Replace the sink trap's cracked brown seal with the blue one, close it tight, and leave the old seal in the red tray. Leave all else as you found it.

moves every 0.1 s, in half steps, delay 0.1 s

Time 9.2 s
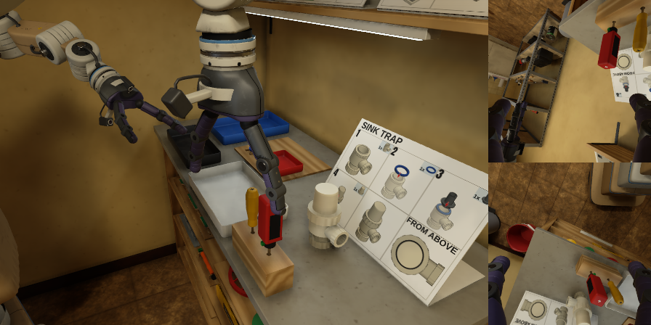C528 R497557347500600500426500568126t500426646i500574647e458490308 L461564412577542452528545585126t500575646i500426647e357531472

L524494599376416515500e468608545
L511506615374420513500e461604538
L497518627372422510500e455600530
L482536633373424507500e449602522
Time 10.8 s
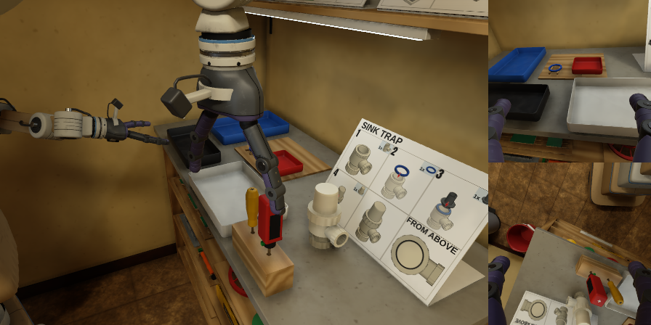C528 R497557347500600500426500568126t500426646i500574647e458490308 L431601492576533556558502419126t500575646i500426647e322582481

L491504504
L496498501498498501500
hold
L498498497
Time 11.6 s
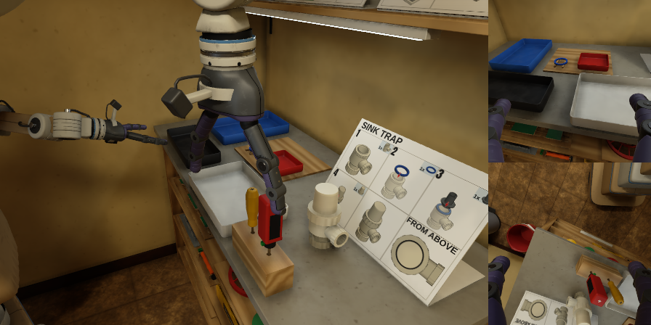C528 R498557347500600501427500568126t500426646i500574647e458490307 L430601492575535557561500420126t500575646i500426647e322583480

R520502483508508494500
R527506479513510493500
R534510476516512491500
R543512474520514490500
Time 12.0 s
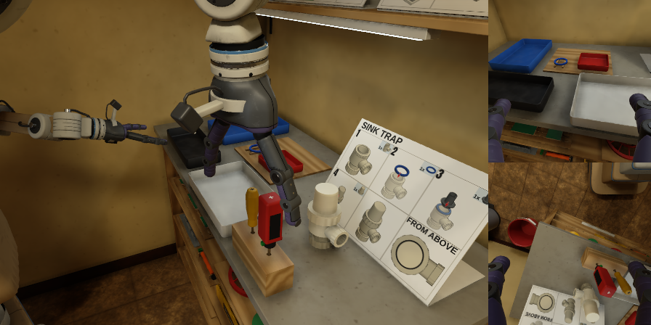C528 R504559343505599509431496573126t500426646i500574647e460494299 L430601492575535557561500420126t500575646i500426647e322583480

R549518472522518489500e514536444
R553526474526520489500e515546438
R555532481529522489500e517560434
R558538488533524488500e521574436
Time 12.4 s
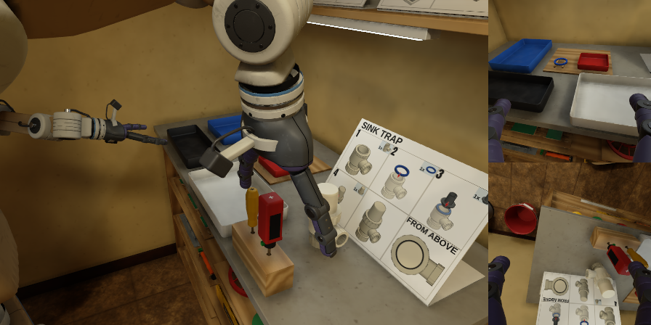C528 R516564339514595526442486580126t500426646i500574647e463504286 L430601492575535557561500420126t500575646i500426647e321583480

R560544501536526489500e523586439
R559550517540528491500e528602446
R556552537543526494500e531610461
R552552559545528495500e533620474
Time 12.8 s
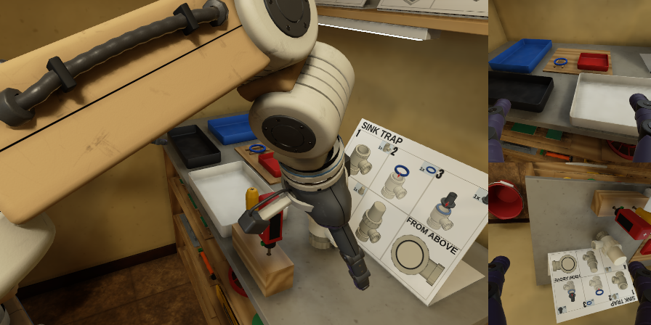C528 R529575343525584548456465583126t500426646i500574647e469524275 L430601492575535557561500420126t500575646i500426647e321583480

R545548583549528497500e534624493
R536538609552526500500e536630513
R526522633553524502500e541628537
R514506657556524507500e541624561
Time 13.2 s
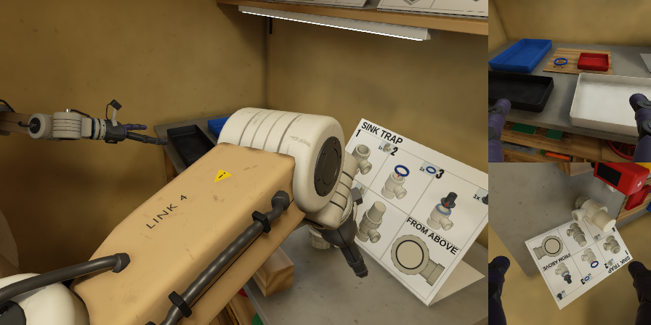C528 R538584364535563569472437572126t500426646i500574647e476550277 L430601492575535557561500420126t500575646i500426647e321583480

R497482679557520508500e540608584
R481466683556522517500e535598605
R470450679556526524500e529586620
R462444664554532535500
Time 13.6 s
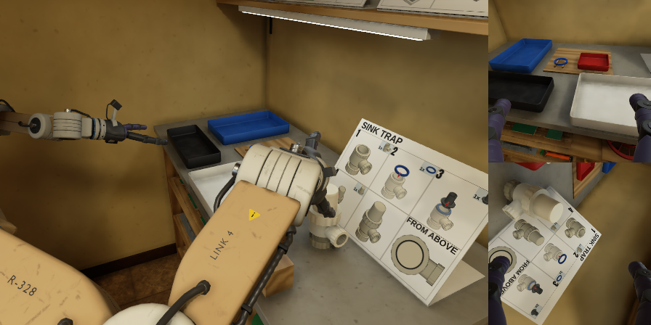C528 R536578402542538583492411545126t500426646i500574647e484570298 L430601492575535557561500421126t500575646i500426647e321583480

R463448637554540548500
R464454614555546559500
R465462592555550567500e479550633
R462466571555552574500e468544631
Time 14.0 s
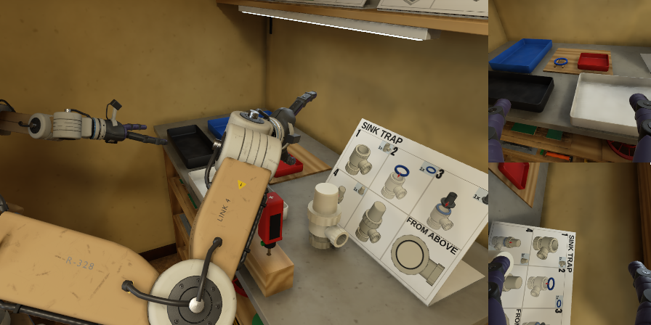C528 R530569427554527580538408505126t500426646i500574647e483581324 L430601492575535557561500420126t500575646i500426647e322583480

R459466559557554580500
R460468543555552577500
R466474529548554574500
R481486511537558577500
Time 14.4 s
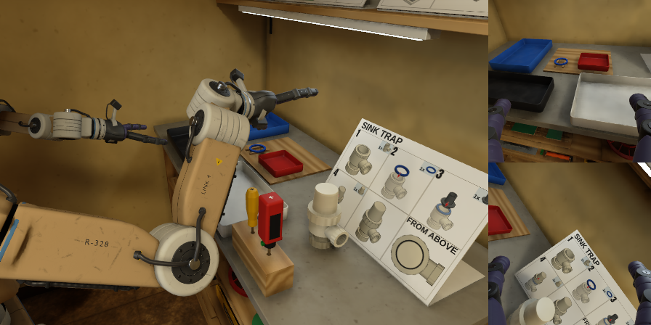C528 R523563437566533567573449454126t500426646i500574647e473587350 L430601492575535557561500421126t500575646i500426647e322583480

R497508492518556573500
R507530478496546567500
R506544471479532560500e483456552
R496548471471518553500
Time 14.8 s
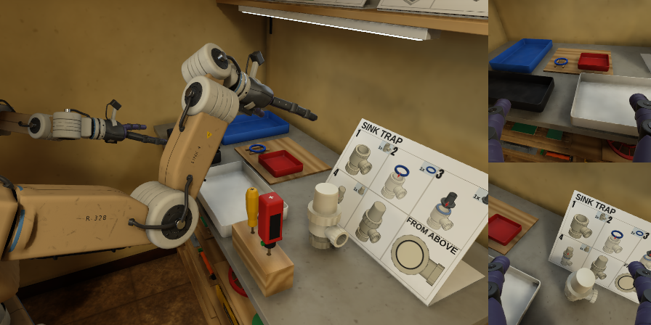C528 R523569434561564546569485429126t500426646i500574647e466580366 L430601493575535557561500421126t500575646i500426647e322583480

R483546473472508547500
R475538479476502542500
R472528485481496536500
R472520488485494530500e501472512
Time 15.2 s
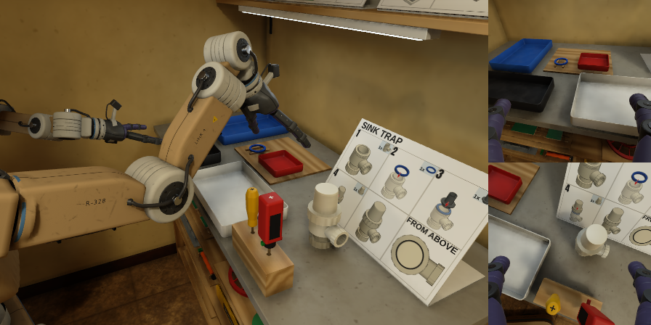C528 R518579430538587532571494430126t500426646i500574647e464573372 L430601493575535557561500420126t500575646i500426647e321583480

R474512491489496523500e505478504
R481508491493498515500e502486503
R488502494497498510500
hold
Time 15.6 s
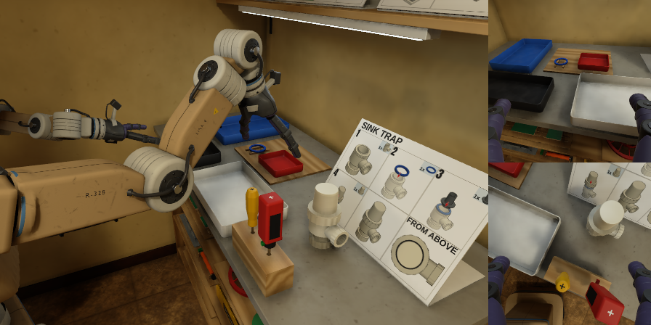C528 R514581429526593528573500432126t500426646i500574647e464570373 L430601493575535557561500420126t500575646i500426647e321583481

hold
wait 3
R498496494
hold
R497496495
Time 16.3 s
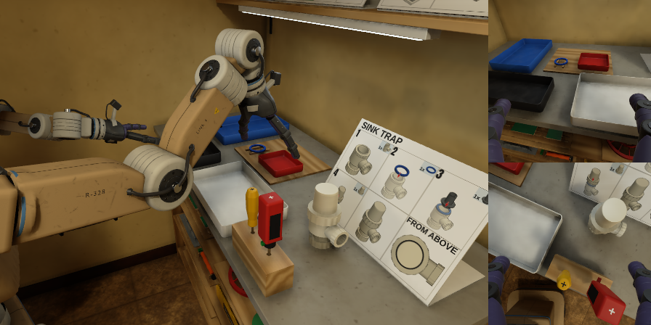C528 R514581428525593527573500432126t500426646i500574647e464570373 L430601493575535557561500420126t500575646i500426647e321583481

hold
hold
hold
B503500498
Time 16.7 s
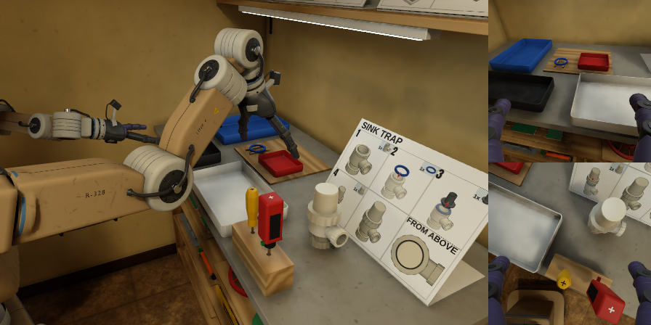C528 R514581428525593527573500432126t500426646i500574647e464570373 L430601493575535557561500420126t500575646i500426647e321583480

B508500493
B513500488
B518500484
B523499480
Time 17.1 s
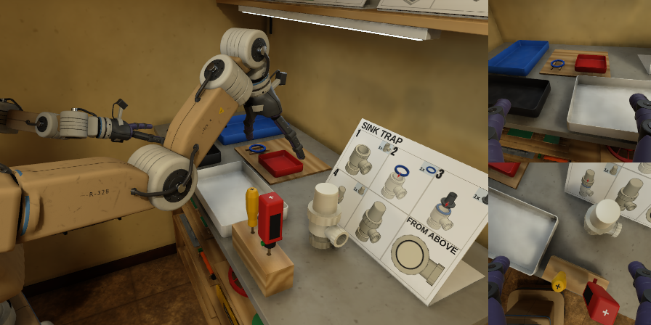C528 R519581427526593527571500430126t500426646i500574647e468570373 L437602494576535555558500419126t500575646i500426647e329583485

B529499476
B533499472
B536499469
B539498467
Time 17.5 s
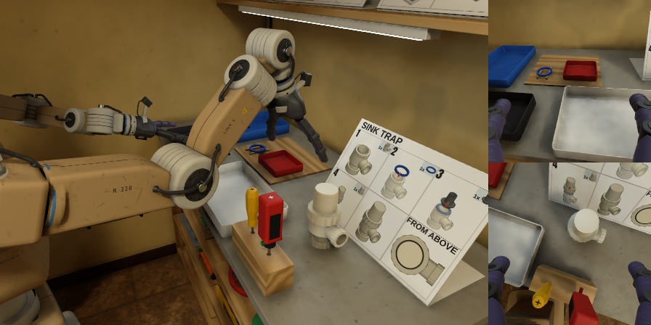C528 R533581424528593524566500424126t500426646i500574647e478570374 L457602497580535548552500414126t500575646i500426647e348583497

B542498465
B543498463
B543499463
B544499463
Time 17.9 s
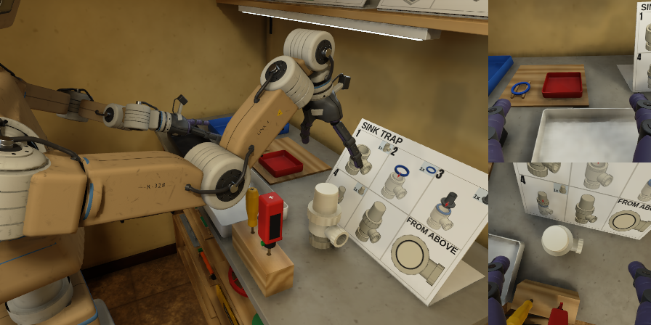C528 R551581418531593521557500418126t500426646i500574647e491570374 L483601499585535539542500409126t500575646i500426647e375583510

B541498465
B540498465
B538499467
B535499471
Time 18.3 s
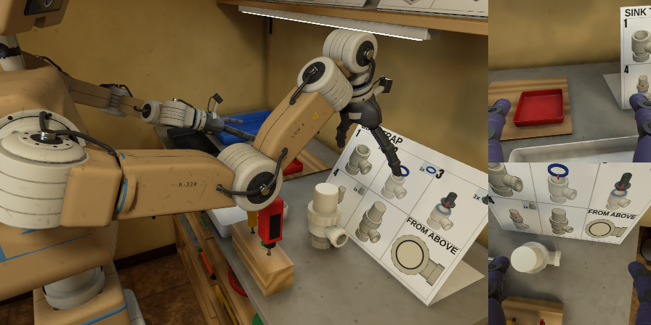C528 R568581410533593518549500413126t500426646i500574647e503570373 L508601498589535531533500406126t500575646i500426647e401583520

B531499474
B526499477
B521499482
B516500487
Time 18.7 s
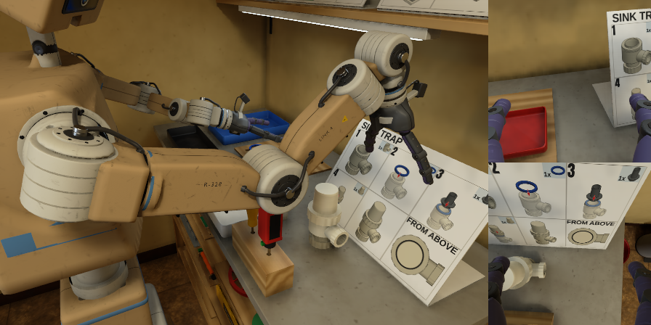C528 R579581404534593516543500410126t500426646i500574647e512570371 L525601495590535525526500404126t500575646i500426647e420583525

B510500491
B505500496
hold
hold
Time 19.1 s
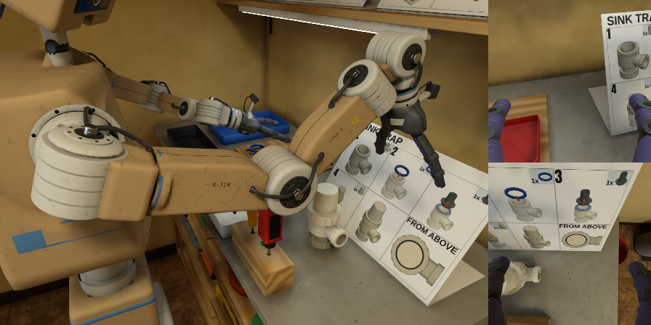C528 R581581403534593515541500409126t500426646i500574647e514570371 L529601495591535523525500403126t500575646i500426647e425583526

hold
hold
R496506505500502503500t500504500i500495500 L493504490500506500500t500496500i500505500
R493514515498504504500t500512500i500488500 L486510480500512500500t500488500i500512500e486514500
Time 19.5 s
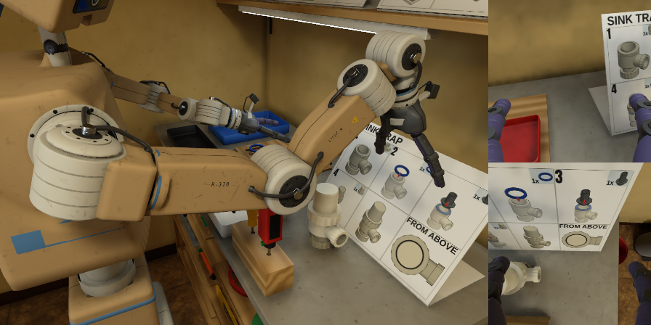C528 R581582403533593515541500409126t500426646i500573647e514570371 L529602494591535522523500403126t500574646i500427647e424583526

R489522523497506507500t500512500 L482518468500518497500t500488500i500512500e479522498
R488528528497508510500t500510500i500489500 L479522461500522497500t500490500i500509500
R486530532497508510500t500507500i500489500 L480526455500526497500t500495502i500510502
R482530533496508508500t500505500i500489500 L482528454500526497500t500502500i500502500
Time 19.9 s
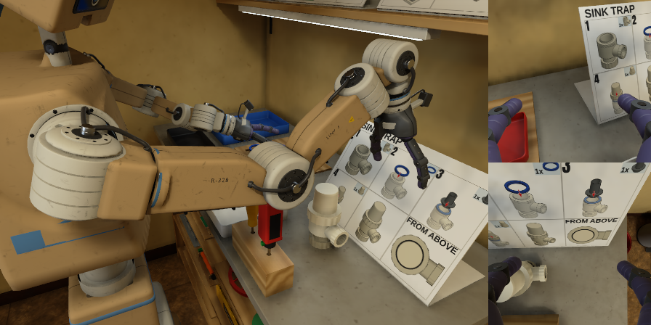C528 R579588409528595511536500407101t500441647i500558647e513569374 L525607486594534508508500400103t500560647i500441647e419586526

R480526531497510510500t500505500i500491500 L487528455499526498500t500501499
R479522530498510511500t500506500i500496500 L489528457499526498500t500500499
R478520528498510511500t500503500i500500499 L493530456500526497500t500493501i500511501
R474520529497510510500t500504501i500487500 L495532455500528497500t500481501i500529499
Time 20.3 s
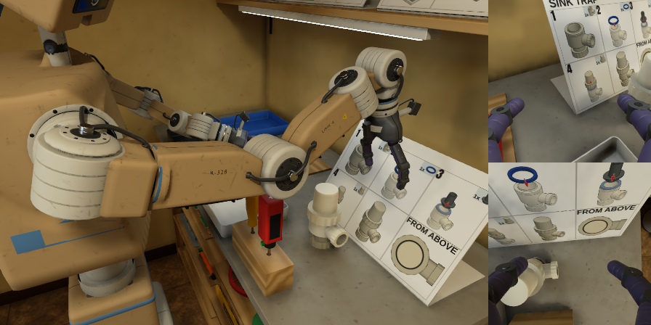C528 R575594416521597507529500404087t500447646i500550647e511567378 L523613477594532491490500400100t500560647i500443647e417588526

R471520528499510508500t500501500i500499500 L499530454499528498500t500500499i500498499
R468520528500510510500t500503499 L505528455499526498500
R467518526498510511500t500502499 L507530455500526497500e520502490
R463516524498510511500 L509530457499526496500e523500488
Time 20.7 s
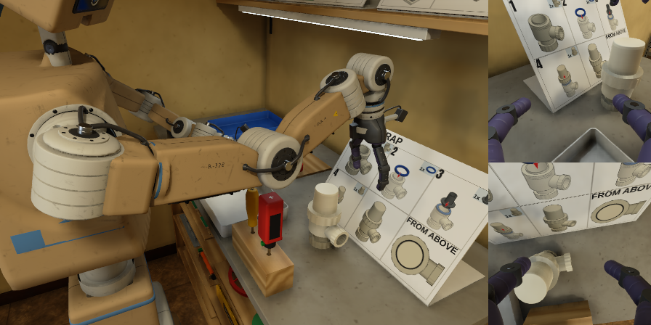C528 R569598423514599504522500402082t500450646i500548647e509565382 L524620467591531472471500404098t500559646i500444647e418590525

R459516525498510511500 L511530457498526497500t500501500e526504484
R456516524498510511500 L515530455498526497500
R452514522498510511500 L515534452499526498500
R451514520500508510500 L515532452499526498500
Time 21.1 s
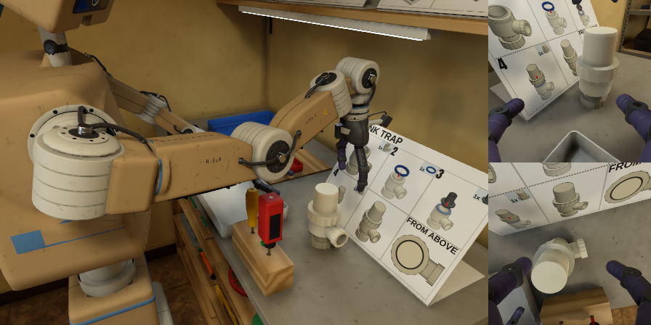C528 R560602428507600501514500401082t500450646i500549647e506565386 L527628458585528455454500411101t500560646i500441646e424591521

R456512517499508508500 L516528457499524498500
R460508513499508508500 L515524462500520497500
R467502509497506507500 L511518470500514497500
R475500506499504506500 L505514477499510498500
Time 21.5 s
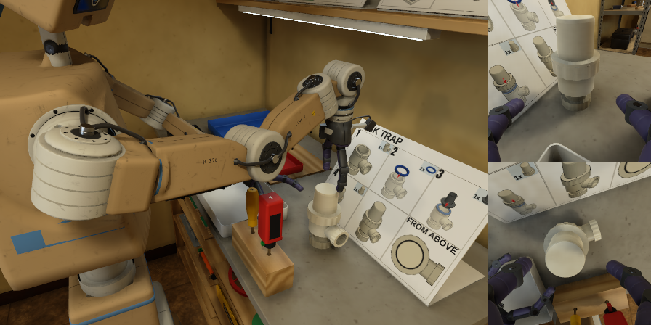C528 R552604432501600500509500400082t500450646i500549647e503567389 L531633450578526443441500419101t500560646i500441646e430593515

L502506486
R493498497
hold
hold
hold
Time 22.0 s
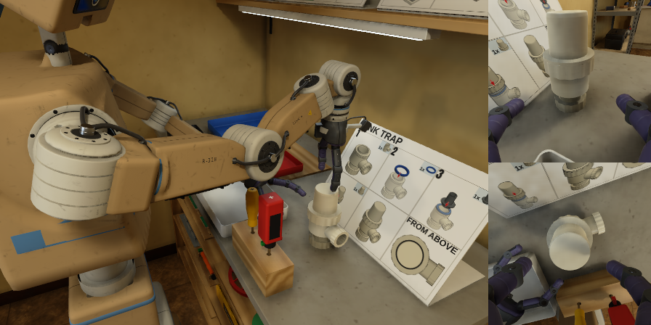C528 R550605433500600500508500400082t500450646i500549647e503567389 L531634448577526441439500420101t500560646i500441646e431594513

hold
R498498494 L498496497
hold
L498496497
L498496497
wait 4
R497498495500502500500t500502500i500499500 Lt500498500i500502500
R497504495500506500500t500504500i500495500 L504500492t500495501i500506501
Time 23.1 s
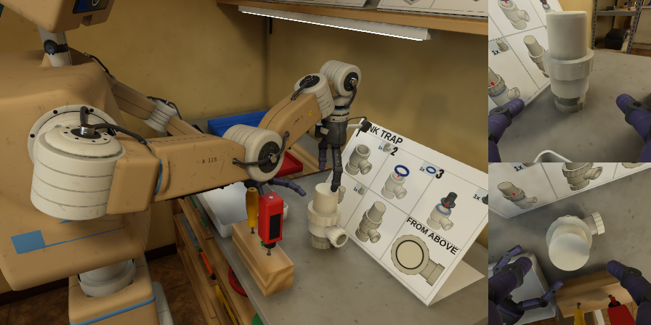C528 R551605433500600500508500400082t500450646i500549647e503567389 L531634448577526441439500420101t500560646i500441646e431594513

R497510495500510500500t500514499i500480498 L512502486t500485501i500521501
R498518497502518499500t500504500i500493500 L520504480t500495501i500508501
R498522497502524499500t500515499i500478497e498514497 L527506476t500485500i500523499
R497526495500526500500t500495500i500509500 L531508471t500504499i500492499
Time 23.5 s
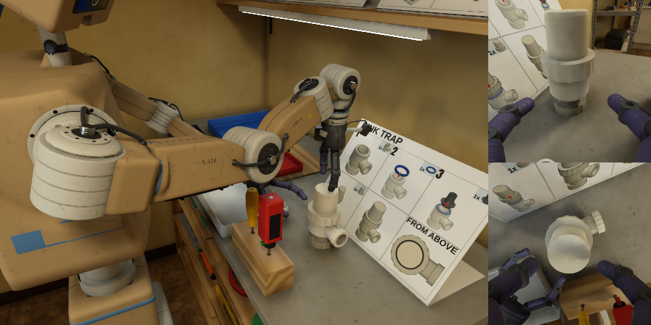C528 R551608433500600500498500400061t500459646i500537646e502570389 L535635445577525441439500421078t500550647i500455648e435595509

R497528495500524500500t500494500 L532508470501502502500t500505499
R498526497500526500500i500514501 L534508471
R498526497500526500500 L533508474
R496526498502526499500 L532508472502498499500
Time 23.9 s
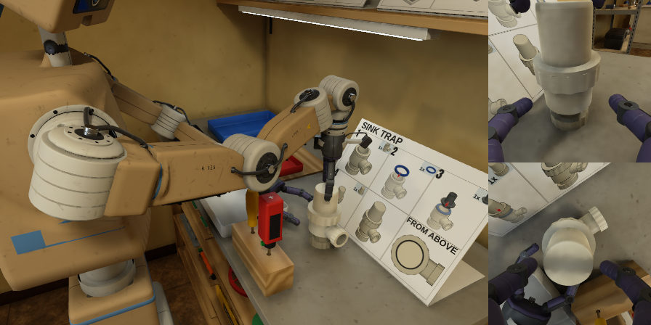C528 R551614433499600500479500402072t500455646i500544646e502572389 L542638439576526440438499421088t500553646i500448647e441595499

R496526498500524497500 L530508474
R497522500499522498500 L527508476
R497520500500520500500 L522506479
R499514498500516500500 L517504483
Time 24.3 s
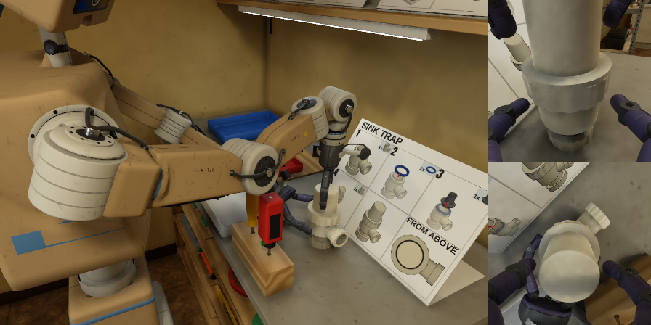C528 R551620433500600500463500407073t500455646i500544647e501573389 L549640434576526441439500421089t500553646i500447647e446595489

R497510495500510500500 L511500487
R497502495502506499500 L505498494
hold
hold
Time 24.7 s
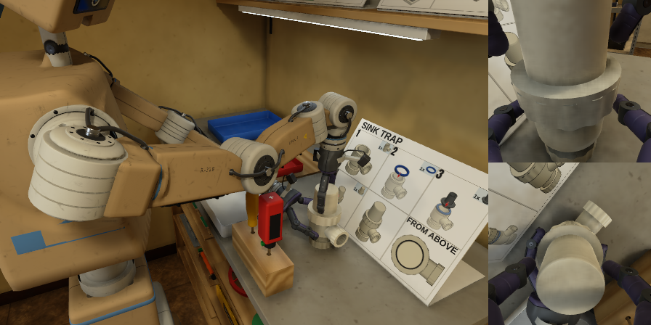C528 R551622433500600500456500410073t500455646i500544647e500574389 L551641432576526441439500421089t500553646i500447647e448595485

hold
hold
R496496498 L494496499
hold
L496496501
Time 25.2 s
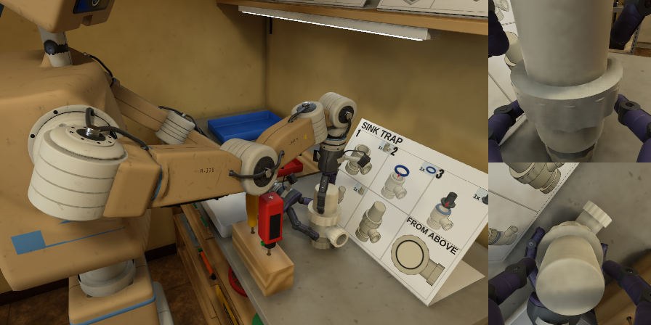C528 R551622433500600500457500410073t500455646i500544647e500573389 L551641432576526441439500421089t500553646i500447647e448595486

hold
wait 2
Lt500492500i500505500
hold
Lt500494500i500505500
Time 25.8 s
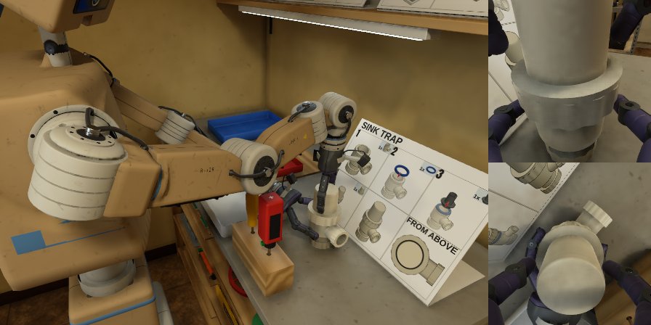C528 R551622433500600500457500410073t500455646i500544647e500574389 L551641433576526441439500421083t500549646i500449647e448595486

Lt500499500i500505500
Lt500501500i500505500
Lt500500499i500505500
Lt500498500i500505500
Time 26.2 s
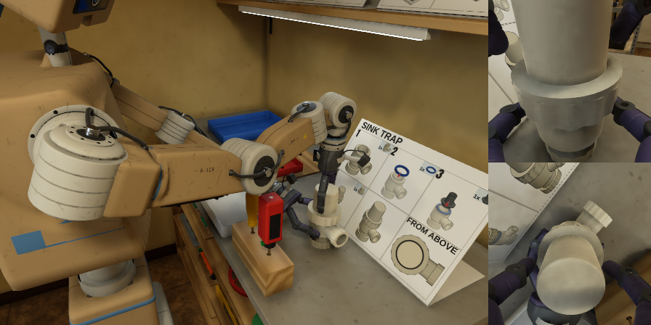C528 R551622433500600500457500410073t500455646i500544647e500574389 L551641433576526441439500421073t500546646i500456646e448595486

Lt500497500i500505500
Lt500496500i500505500
Lt500495500i500501500
R495496496 Lt500495500i500499500
Lt500495500i500508500
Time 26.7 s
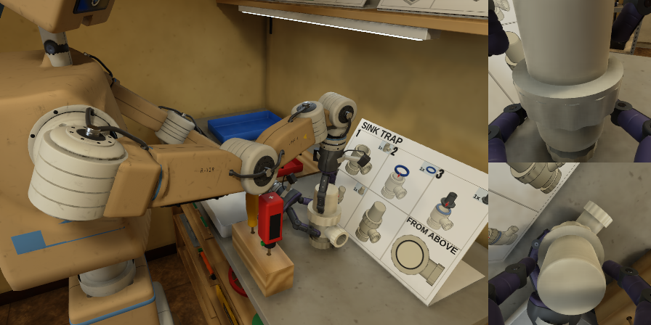C528 R551622433500600500457500410073t500455646i500544647e500574389 L551641433576526441439500421067t500542646i500458647e448595486

Lt500484498i500527495
Lt500473494i500543487
Lt500469491i500547483
Lt500467490i500547482
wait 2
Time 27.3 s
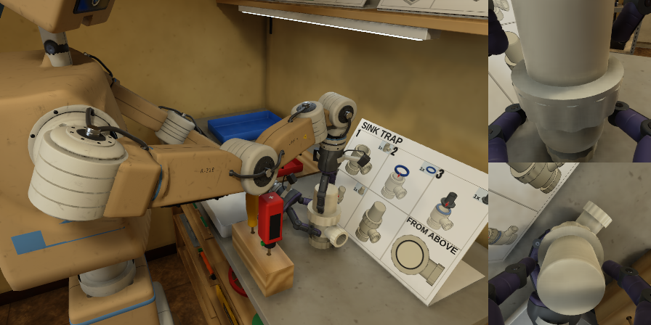C528 R551622433500600500457500410073t500455646i500544647e500574389 L551641433576526441439500421062t500539646i500461646e448595486

Rt500506500i500495500 Lt500468491
R495498496498498501500
Ri500495500
Rt500505500i500495500
R495496496t500505500i500495500
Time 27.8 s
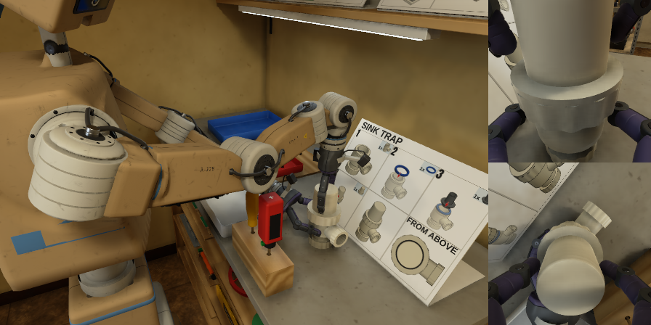C528 R551622433500600500458499409063t500460646i500540647e500573389 L551641433576526441439500421062t500539646i500461646e448595486

Rt500505500i500495500
Rt500505500i500495500
Rt500511498i500484497
Rt500522494i500467490
Rt500531490i500455482
hold
Rt500532489i500455481
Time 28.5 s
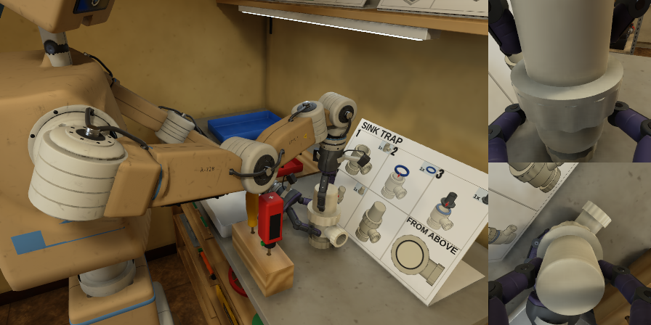C528 R551622433500600500457499410053t500466646i500535646e500573389 L551641433576526441439500421062t500539646i500461646e448595486

hold
L496494501500502500500
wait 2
R495496496500494500500
R495496496500488500500
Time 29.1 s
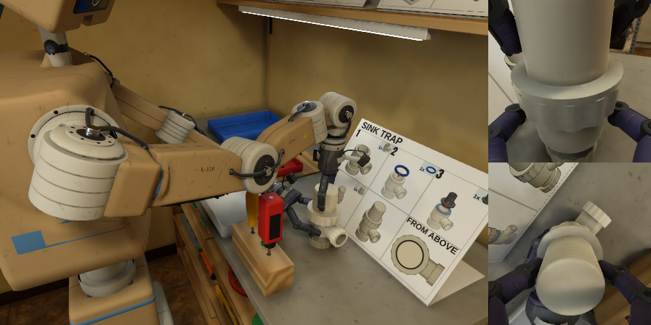C528 R551622433499600500459499409053t500466646i500535646e500573389 L551641433576526441438500421062t500539646i500461646e448594486

R495496496500480500500
R495496496499472498500
R497496495500466500500
R497496495500462500500
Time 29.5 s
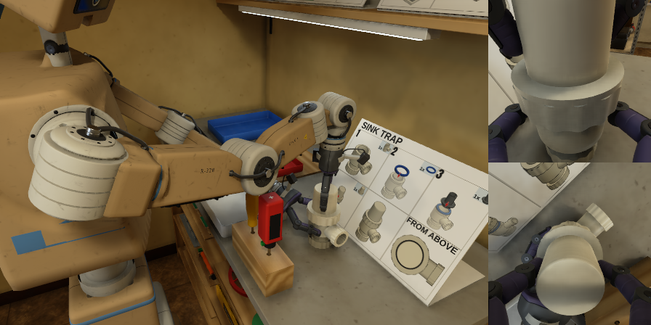C528 R551622433500600499475499403053t500466646i500535646e500574389 L551641433577526441439500421061t500539646i500461646e448595486

R495496496500460500500
R495496496500460500500 L494496499
R495496496500460500500
R497496495500460500500
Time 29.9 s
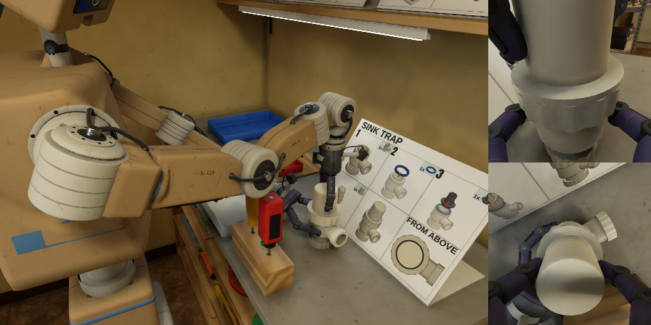C528 R551622433500600499503499400053t500466646i500535646e501575388 L551641433576526441439500421061t500539646i500461646e448595486

R497498495500462500500
R497498495500468500500
R495498496500482500500
R495498496500494500500
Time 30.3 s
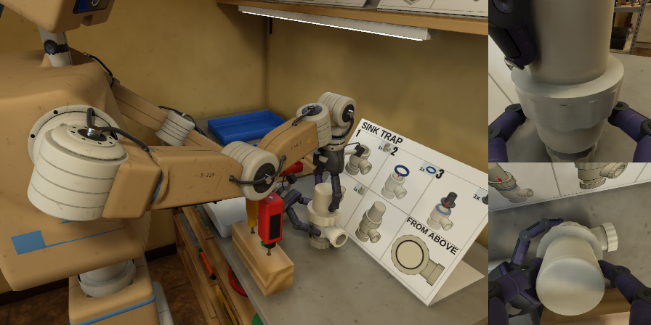C528 R551622433500600500525500403053t500466645i500535646e501575388 L551641433576526441438500421061t500539646i500461646e448595486

hold
hold
R498496497500486500500
R498496497500468500500
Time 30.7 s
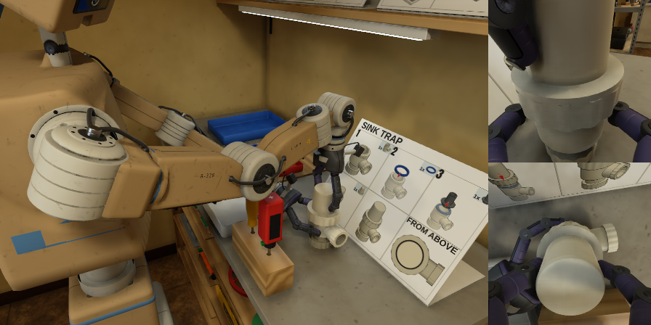C528 R551622433500600500529500404053t500466645i500535646e501575388 L551641433576526441438500421062t500539646i500461646e448595486

R496496498500450500500
R495496496500436500500
R495496496500422500500
R496496498500414500500
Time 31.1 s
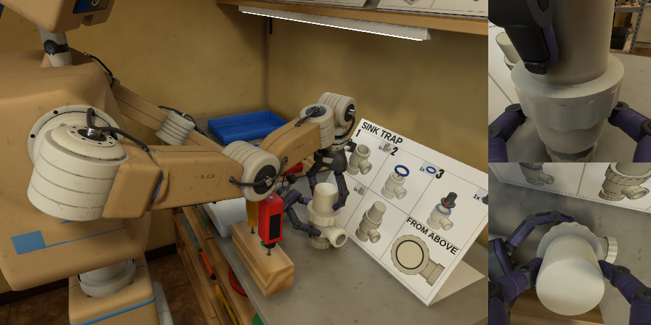C528 R551622433500600500567500426053t500466645i500535646e501575387 L551641433576526440438500421062t500539646i500461646e448595486

R496496498500408500500e515474497
R498496497500408500500
R497496495500408500500
R497496495500406500500
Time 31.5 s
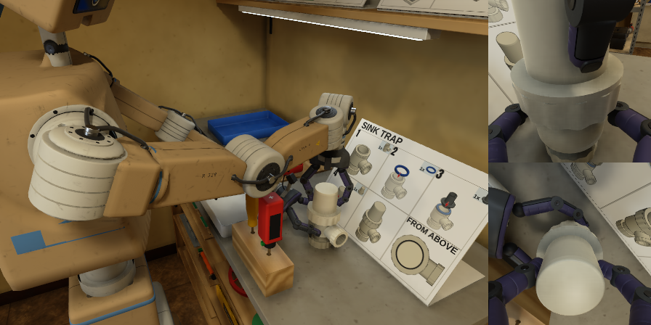C528 R551622433500600499599500484053t500466645i500535646e503572387 L551641433576526441438500421062t500539646i500461646e448594486

R497496495501408502500
R497496495501408502500
R497496495500410500500
R495496496500408500500
